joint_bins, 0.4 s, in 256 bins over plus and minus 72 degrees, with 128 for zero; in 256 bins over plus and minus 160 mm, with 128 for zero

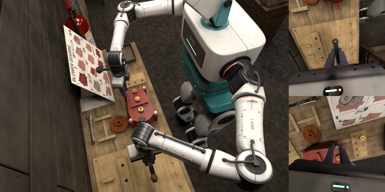R joints 84 21 -88 92 -96 89 -87, 463 -59 917, 0 0 -100, -38 -93 0, 21. L joints 107 63 -109 106 94 -87 -47, 440 337 968, 0 5 -100, -100 -1 0, 17. Torso joints 388. Base. Camera 459 559 1824, -8 -52 -85, -96 27 -7

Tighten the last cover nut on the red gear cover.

130 128 126 128 130 127 37 42 128 128 128 128 128 128 128 0 128 128 128 128
